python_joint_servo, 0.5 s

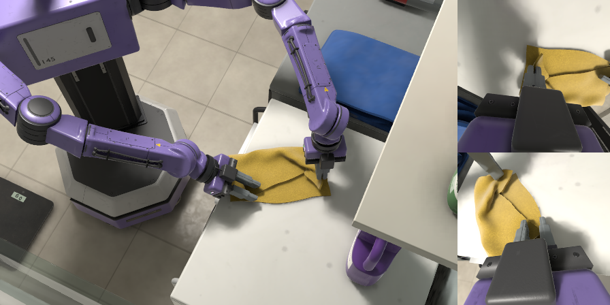R joints 87 -23 64 45 75 19 -154, 572 318 25, 45 70 -56, 84 -54 0, 25. L joints 104 64 66 70 -54 -83 11, 592 495 43, 20 -5 -98, -26 -96 0, 3. Torso joints 704. Camera 1083 123 1448, -40 11 -91, 33 94 -3
right.servo_j([1.524, -0.408, 1.111, 0.787, 1.312, 0.333, -2.689])
right.gripper.move(0.025)
left.servo_j([1.811, 1.121, 1.150, 1.213, -0.942, -1.442, 0.193])
left.gripper.move(0.003)
torso.move(0.704)

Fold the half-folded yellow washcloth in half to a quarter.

right.servo_j([1.508, -0.411, 1.135, 0.801, 1.205, 0.353, -2.620])
right.gripper.move(0.004)
left.servo_j([1.811, 1.120, 1.150, 1.211, -0.941, -1.443, 0.193])
left.gripper.move(0.005)
